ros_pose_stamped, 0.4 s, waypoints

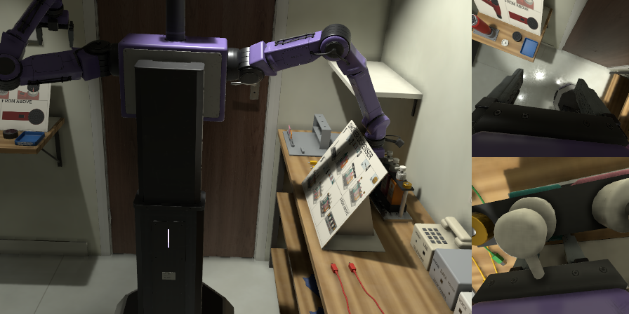R 29 -708 73, 2 -10 -99, -100 -5 -2, 43. L 257 449 453, 41 14 -90, 19 -98 -7, 94. Base. Camera -1521 -147 828, 91 -4 -41, -2 -100 5
right_pose: {position: {x: 0.0294, y: -0.7077, z: 0.0733}, orientation: {x: 0.722, y: -0.690, z: 0.042, w: 0.029}}
right_gripper: {position: 0.0428}
left_pose: {position: {x: 0.2571, y: 0.4487, z: 0.4530}, orientation: {x: -0.971, y: -0.088, z: -0.217, w: 0.054}}
left_gripper: {position: 0.0940}
base: {forward: 0.0000, left: 0.0000, turn_left: 0.000}

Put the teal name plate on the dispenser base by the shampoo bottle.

right_pose: {position: {x: 0.0296, y: -0.7087, z: 0.0642}, orientation: {x: 0.722, y: -0.689, z: 0.042, w: 0.030}}
right_gripper: {position: 0.0328}
left_pose: {position: {x: 0.2573, y: 0.4491, z: 0.4528}, orientation: {x: -0.971, y: -0.088, z: -0.217, w: 0.054}}
base: {forward: 0.0000, left: 0.0001, turn_left: 0.000}
